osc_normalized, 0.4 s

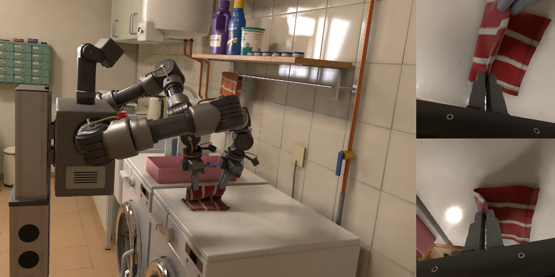R 551 -61 926, -18 31 -93, 0 -95 -31, 5. L 446 -54 922, 19 13 -97, 1 -99 -13, 4. Base. Camera -46 -1429 1375, 35 92 -18, 94 -34 8

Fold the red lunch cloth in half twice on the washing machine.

[0.001, 0.013, 0.001, -0.013, 0.006, 0.000, 1.00, -0.001, 0.006, 0.005, 0.000, 0.000, 0.000, 1.00, 0.000, 0.000, 0.000]
